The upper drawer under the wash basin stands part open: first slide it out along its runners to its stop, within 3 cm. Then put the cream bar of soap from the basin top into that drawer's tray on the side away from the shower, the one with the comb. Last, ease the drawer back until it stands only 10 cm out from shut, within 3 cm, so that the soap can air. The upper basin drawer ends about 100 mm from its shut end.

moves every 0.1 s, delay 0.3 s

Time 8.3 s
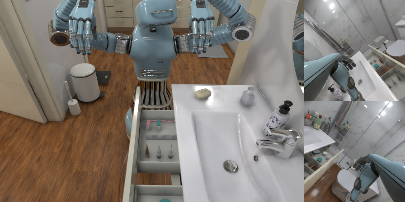C540 R445578426500600500499500400108t516523626i525655627m507655627r489656622l472656603e395587475 L544579431500600500501500600108t516477626i525345627m506345627r489344622l472344603e605577469

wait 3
Re498498504 L500501500e502498502
R500501500 Le503497504
Re496496507 Le504496505
Re496495508 Le504495506
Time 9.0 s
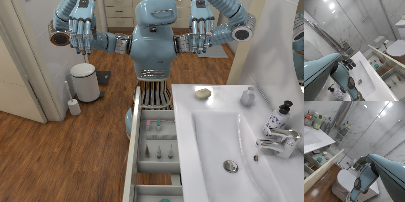C540 R445578426500600500499500400108t516523626i525655627m507655627r489656622l472656603e394586475 L544579431500600500501500600108t516477626i525345627m506345627r489344622l472344603e605577469

Re495494510 Le505494507
Re495493511 Le505494508
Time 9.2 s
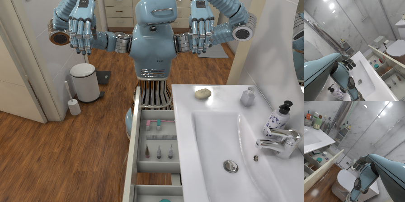C540 R445578426500600500499500400108t516523626i525655627m507655627r489656622l472656603e394586476 L544579431500600500501500600108t516477626i525345627m506345627r489344622l472344603e606576470

Re495491513 Le506492509
Re494490514 Le506491509
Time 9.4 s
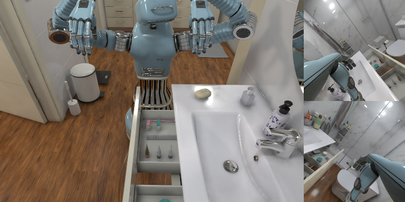C540 R445578426500600500499500400108t516523626i525655627m507655627r489656622l472656603e393584479 L544579431500600500501500600108t516477626i525345627m506345627r489344622l472344603e607575472

Re494489515 L500500500e506490511
R500501500e494488516 Le507489512
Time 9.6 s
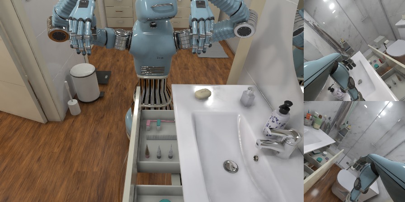C540 R445578426500600500499500400108t516523626i525655627m507655627r489656622l472656603e392582481 L544579431500600500501500600108t516477626i525345627m506345627r489344622l472344603e608573473

Re494487516 Le506488511
Re494485517 L500500501e506487512
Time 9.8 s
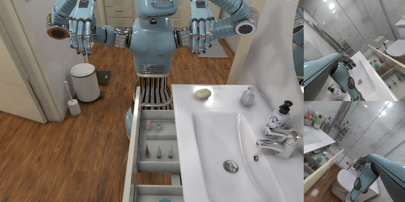C540 R445578426500600500499500400108t516523626i525655627m507655627r489656622l472656603e390580485 L544579431500600500501500600108t516477626i525345627m506345627r489344622l472344603e610571476

Re495484518 Le506487512
Re495484517 Le506486512
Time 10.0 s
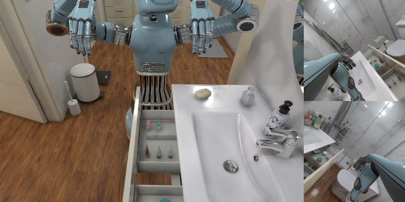C540 R445578425499600500499500400108t516523626i525655627m507655627r489656622l472656603e389577488 L544579431500600500501500600108t516477626i525345627m506345627r489344622l472344603e611568478

Re496483516 Le505485512
Re496483515 Le505486511
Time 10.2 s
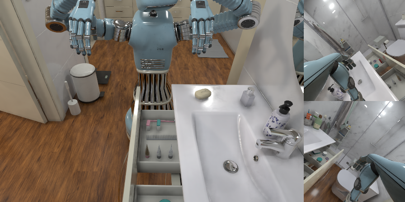C540 R445578426500600500499500400108t516523626i525655627m507655627r489656622l472656603e388573492 L544579431500600500501500600108t516477626i525345627m506345627r489344622l472344603e612565481

Re497483514 Le504486509
Re497482514 Le504485509
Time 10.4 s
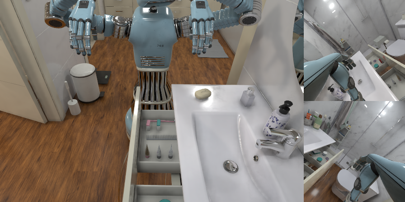C540 R445578425500600500499500400108t516523626i525655627m507655627r489656622l472656603e387569495 L544579431500600500501500600108t516477626i525345627m506345627r489344622l472344603e613562484

Re497482513 Le504484509
Re498482512 Le503484509
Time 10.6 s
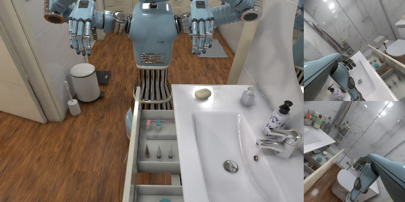C540 R445578426499600500499500400108t516523626i525655627m507655627r489656622l472656603e386566498 L544579431500600500501500600108t516477626i525345627m506345627r489344622l472344603e614558486

R500500501e498484510 Le503486507
Re498484509 Le502486506
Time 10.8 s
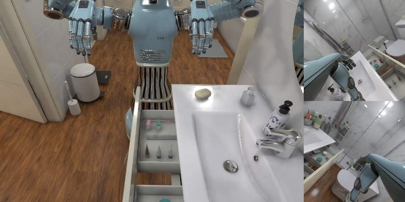C540 R445579425500600500499500400108t516523626i525655627m507655627r489656622l472656603e386562501 L544579431500600500501500600108t516477626i525345627m506345627r489344622l472344603e615555488

Re498483508 Le502485506
R500499501e499483508 L500499501e502485506
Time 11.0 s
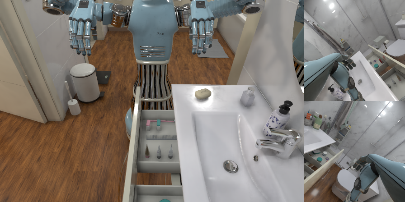C540 R445579426499600500499500400108t516523626i525655627m507655627r489656622l472656603e385558503 L544579431500600500501500600108t516477626i525345627m506345627r489344622l472344603e616552489

Re499485506 Le502487505
Re499487505 Le502488504
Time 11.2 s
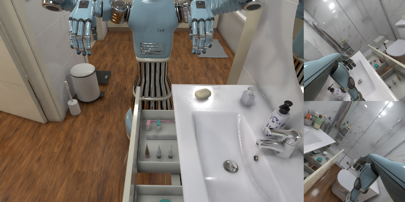C540 R445579426500600500499500400108t516523626i525655627m507655627r489656622l472656603e385554505 L544579431500600500501500600108t516477626i525345627m506345627r489344622l472344603e616548490

Re499487504 Le501488503
Re499487504 Le501488502
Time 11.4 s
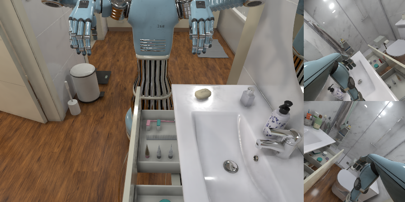C540 R445578426500600500499500400108t516523626i525655627m507655627r489656622l472656603e384551507 L544579431500600500501500600108t516477626i525345627m506345627r489344622l472344603e616545491

Re499486504 Le501487502
Re499486503 Le501487502
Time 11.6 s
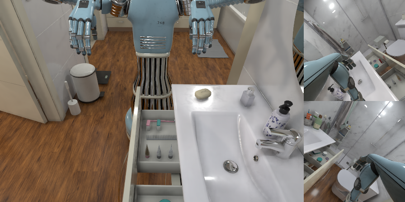C540 R445578426500600500499500400108t516523626i525655627m507655627r489656622l472656603e384548507 L544579431500600500501500600108t516477626i525345627m506345627r489344622l472344603e617543492

R500499500e499488503 Le501489502
Re500490502 L500499501e500491501
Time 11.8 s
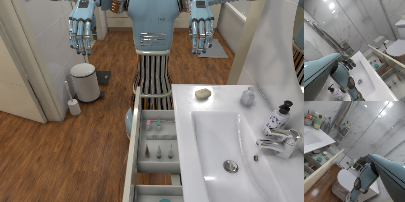C540 R445578426500600500499500400108t516523626i525655627m507655627r489656622l472656603e384545508 L544579431500600500501500600108t516477626i525345627m506345627r489344622l472344603e617540493

Re500492501 Le500493501
Re500493501 Le500494500
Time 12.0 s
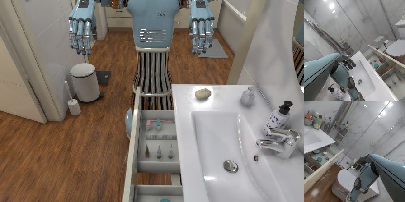C540 R445578426500600500499500400108t516523626i525655627m507655627r489656622l472656603e384542509 L544579431500600500501500600108t516477626i525345627m506345627r489344622l472344603e617537493

R500499501e499495501 Le500495500
R500499501e500497500
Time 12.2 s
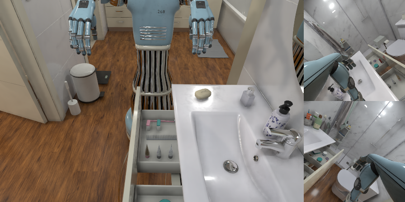C540 R445578426500600500499500400108t516523626i525655627m507655627r489656622l472656603e384540509 L544579431500600500501500600108t516477626i525345627m506345627r489344622l472344603e617535493

Re500498500
hold
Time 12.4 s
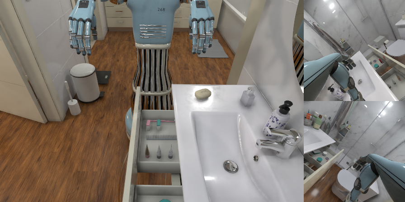C540 R445578426500600500499500400108t516523626i525655627m507655627r489656622l472656603e384539509 L543579431500600500501500600108t516477626i525345627m506345627r489344622l472344603e617534493

hold
hold
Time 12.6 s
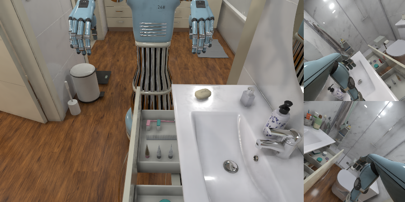C540 R445578426500600500499500400108t516523626i525655627m507655627r489656622l472656603e384539509 L543579431500600500501500600108t516477626i525345627m506345627r489344622l472344603e617534493

hold
R503503499499497500500t500507501i500490500m500491500r500491500l501495503
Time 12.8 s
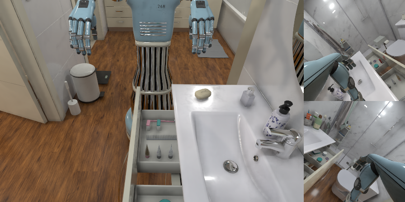C540 R445578426500600500499500400108t516523626i525655627m507655627r489656622l472656603e384539509 L543579431500600500501500600108t516477626i525345627m506345627r489344622l472344603e617534493

R507509498499492501500t500509502i500488500m500488500r500488500l500491503
R511517497498488502500t500511500i500488500m500488500r500488500l500489502
R514522495497485502500t500511500i500488500m500488500r500488500l500488500
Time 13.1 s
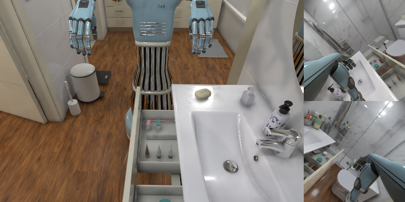C540 R445578426500600500500500400108t516523626i525655627m507655627r489655622l472656603e383539509 L543579431500600500501500600108t516477626i525345627m506345627r489344622l472344603e617534493

R515524494497483502500t500511500i500488500m500488500r500488500l500489499
R515525494497482501500i500488500m500488500r500488500l500489499
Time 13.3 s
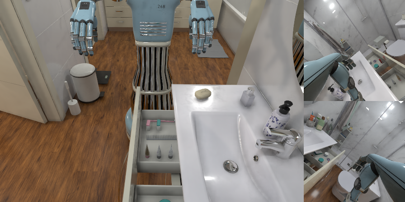C540 R447581425498600499508499400099t516530628i525645627m506645627r489646622l473648607e383541509 L543579431500600500501500600108t516477626i525345627m506345627r489344622l472344603e617534493

R515526494497482501500i500495500m500495500r500495500l500496500
R515525494497482501500t500505499i500496500m500496500r500496500l500497500
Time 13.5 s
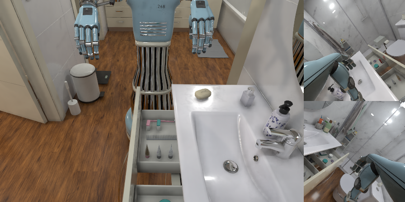C540 R450587423497600496520497402084t516537628i525637627m506638627r489638622l473639607e383544509 L544579431500600500501500600108t516477626i525345627m506345627r489344622l472344603e617534493

R516525494496482501500t500507500e502512494
R515525494496482500500t500501500m500499500
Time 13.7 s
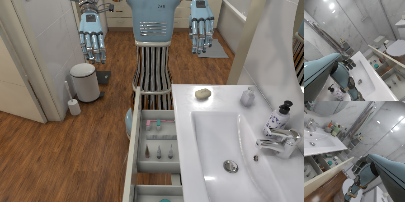C540 R454592422497600494534495406073t516541628i525630627m506630627r489631622l473632606e383547508 L544579431500600500501500600108t516477626i525345627m506345627r489344622l472344603e617534493

R515525495496482500500t500506500i500493500m500496500
R515526495496482500500t500504500i500499500m500499500
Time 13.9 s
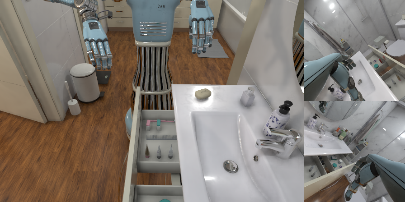C540 R457598420497600491547494412069t516544628i525628627m506629627r489629622l473632606e384550507 L544579431500600500501500600108t516477626i525345627m506345627r489344622l472344603e617533493

R515526494497482500500i500502500
R515526494497483500500t500502500
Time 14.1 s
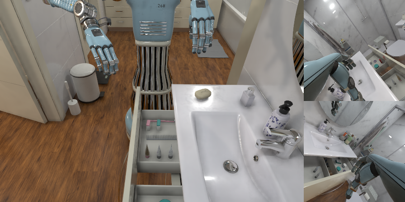C540 R461604419498599488559492420066t516546628i525627627m506628627r489628622l473631606e384553505 L544579431500600500501500600108t516477626i525345627m506345627r489344622l472344603e617533493

R515525494496483499500
R514525494496482499500
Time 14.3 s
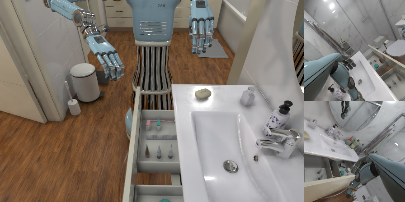C540 R464610418500599485570490429060t516549628i525625627m506626627r489628622l473631606e386555501 L543579431500600500501500600108t516477626i525345627m506345627r489344622l472344603e617533493

R514525493496482499500
R515525493496482499500
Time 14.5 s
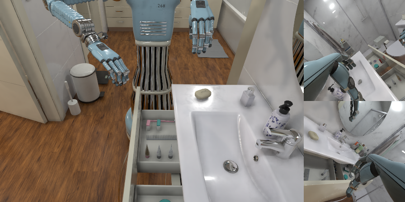C540 R468616416502599483579488440061t516550628i525627627m506627627r489628622l473631606e388558498 L544579431500600500501500600108t516477626i525345627m506345627r489344622l472344603e617533493

R515526494496482499500
R515528494496483499500
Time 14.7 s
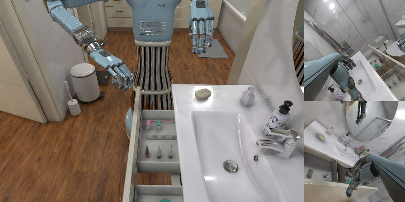C540 R471621415505598481586486452060t516551628i525627627m506627627r489628622l473631606e391565495 L544579431500600500501500600108t516477626i525345627m506345627r489344622l472344603e617533493

R515534494497483498500
R514538494497484498500
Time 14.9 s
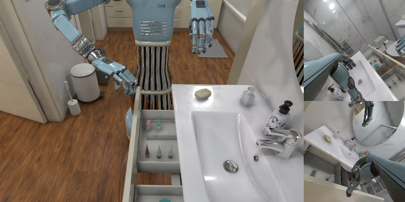C540 R475627413509597479592484465060t516551628i525627627m506627627r489628622l473631606e396575492 L543579431500600500501500600108t516477626i525345627m506345627r489344622l472344603e617533493

R512540496497488499500
R509539497498492500500
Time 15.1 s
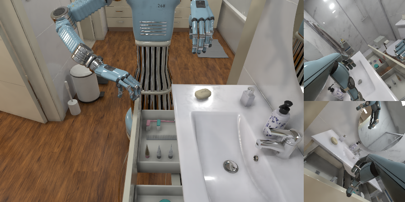C540 R479634411514597478596482478060t516551628i525627627m506627627r489628622l473631606e402584489 L543579431500600500501500600108t516477626i525345627m506345627r489344622l472344603e617533493

R506537498499495500500e524516490
R504533498e519512493
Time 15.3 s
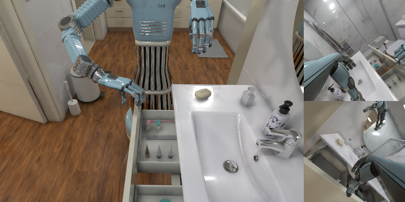C540 R482643410518596478597479490060t516551628i525627627m506627627r489628622l473631606e410591486 L544579431500600500501500600108t516477626i525345627m506345627r489344622l472344603e617533493

R501525499 L500499500
R500516501
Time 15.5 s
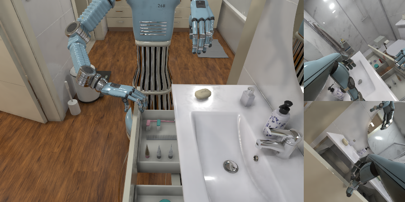C540 R484651410520596478598478496060t516551628i525627627m506627627r489628622l473631606e416595484 L544579431500600500501500600108t516477626i525345627m506345627r489344622l472344603e617533493

R500508501
R500502500500500501500
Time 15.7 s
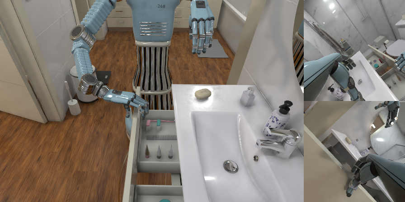C540 R485658410521595479598478497060t516551628i525627627m506627627r489628622l473631606e420597483 L544579431500600500501500600108t516477626i525345627m506345627r489344622l472344603e617534493

hold
hold
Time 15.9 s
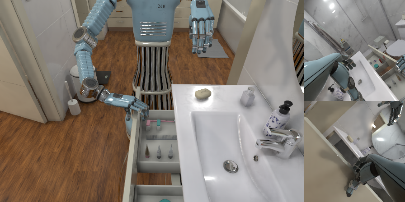C540 R485661410520595478598478496060t516551628i525627627m506627627r489628622l473631606e421598483 L543579431500600500501500600108t516477626i525345627m506345627r489344622l472344603e617533493

R500500500500499500500t500505499i500494500m500494500r500494500l500494500 L503506500500498499500t500495500i500506500m500506500r500506500l500503503
R500501500t500511499i500488500m500488500r500488500l500488500 L506514499500496498500t500491502i500512500m500512500r500512500l500509503
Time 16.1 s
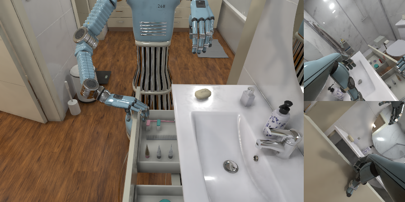C540 R485661410520596478598479497060t516551628i525627627m506627627r489628622l473631606e421598483 L544579431500600500501500600108t516477626i525345627m506345627r489344622l472344603e617533493

R499501499500499500500t500512499i500488500m500488500r500488500l500488500 L509524498500494497500t500490501i500512500m500512500r500512500
R498501500500499500500t500512499i500488500m500488500r500488500l500488500 L512530498500493495500t500490500i500510500m500510500r500510500l500506500
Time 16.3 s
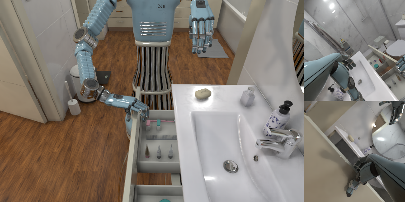C540 R485661410520596478598479497060t516551628i525627627m506627627r489628622l473631606e421598482 L544579431500600500501500600108t516477626i525345627m506345627r489344622l472344603e617534493

R495500500500499500500t500510501i500488500m500488500r500488500l500488500 L513534499500492494500t500495499i500505500m500505500r500505500l500504499
R489499500t500511499i500488500m500488500r500488500l500488500 L514536500501491494500i500503500m500503500r500503500l500504500
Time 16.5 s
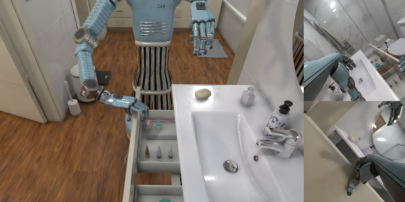C540 R485662410520596479598479498044t516558627i525619627m506618627r489619622l473622606e422598482 L546583431502600500497500600100t516471627i525354627m506354627r489353622l472352607e617537491

R483499500t500504500i500501500m500502500r500499500l500499500 L515537502501490494500e493518488
R475500500t501508498i499499499m500501499r500498499l500499500 L515537504501490494500t500497499
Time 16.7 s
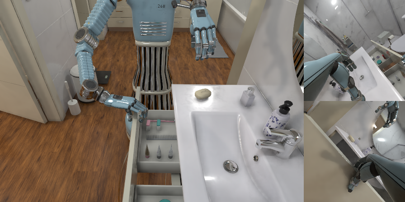C540 R484662410520596479598479499030t516565627i525612627m506611627r489612622l473614606e422598482 L549590430506600501491500600089t516465628i525360627m506360627r489359622l472355607e616541489

R470500500t501517496i499494498m500499498r500497499l500499500 L513537507501491494500t500497500
R468499500t501516496i499490497m500495498r500496499l500498500 L514536509501491495500t500499500i500501500m500501500
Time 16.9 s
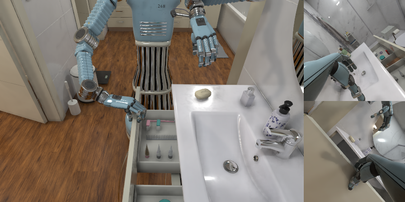C540 R482662410520596479598479500023t516567628i525606628m506606628r489608623l472610606e422597481 L553599430510599502483500599088t516466627i525361627m506361627r489360622l472358607e614545486

R468499500t501518495i499486497m500490498 L513533510501491495500t500497500i500504500m500502500
R470499500 L512531510502492495500t500499500i500501500m500501500
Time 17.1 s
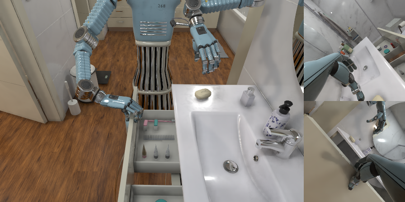C540 R477662410520596479598479500023t516570627i525609627m507610627r489610623l472613606e421596482 L556607432515599504476500597086t516464627i525362627m506361627r489361622l472358607e613550485

R475499500 L510527509502493496500t500498500i500499500
R479499500 L509521508501494497500m500499500
